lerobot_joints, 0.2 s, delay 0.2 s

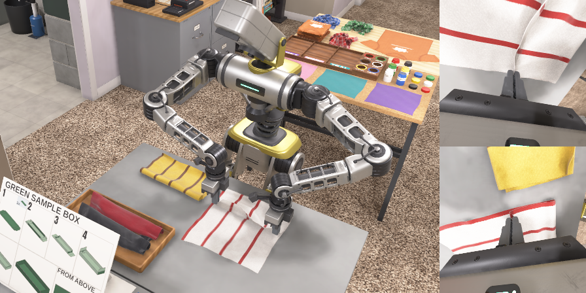R joints 79 6 -102 92 -96 79 -9, 353 43 856, -9 -1 -100, -99 -9 9, 2. L joints 76 67 -98 115 80 -77 -35, 349 286 859, -9 0 -100, -99 -10 9, 2. Torso joints 433. Base. Camera 1328 688 1952, -67 -44 -59, -58 81 5
{"right_j1.pos": 79.4, "right_j2.pos": 6.2, "right_j3.pos": -101.6, "right_j4.pos": 91.9, "right_j5.pos": -95.8, "right_j6.pos": 78.7, "right_j7.pos": -8.5, "right_grip.pos": 2, "left_j1.pos": 76.2, "left_j2.pos": 67.0, "left_j3.pos": -98.1, "left_j4.pos": 115.5, "left_j5.pos": 80.1, "left_j6.pos": -77.0, "left_j7.pos": -34.7, "left_grip.pos": 2, "t1.pos": 433.3, "forward.pos": 0.0, "left.pos": 0.0, "turn_left.pos": 0.0}

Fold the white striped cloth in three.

{"right_j1.pos": 78.7, "right_j2.pos": 5.8, "right_j3.pos": -103.1, "right_j4.pos": 90.8, "right_j5.pos": -98.9, "right_j6.pos": 76.9, "right_j7.pos": -8.3, "right_grip.pos": 4, "left_j1.pos": 74.1, "left_j2.pos": 66.0, "left_j3.pos": -98.7, "left_j4.pos": 113.6, "left_j5.pos": 76.7, "left_j6.pos": -73.4, "left_j7.pos": -34.7, "left_grip.pos": 5, "t1.pos": 433.3, "forward.pos": -0.2, "left.pos": 0.0, "turn_left.pos": 0.0}
